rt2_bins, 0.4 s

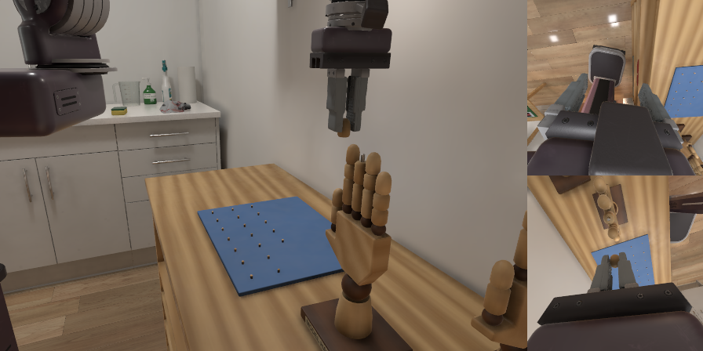R -66 -603 311, 0 1 -100, -15 99 1, 16. L 347 -48 276, 0 0 -100, 0 -100 0, 94. Base. Camera -555 -450 394, 95 -7 -31, -8 -100 0

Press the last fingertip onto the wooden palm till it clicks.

0 85 122 127 128 127 145 254 127 128 128 128 128 128 0 128 128 128
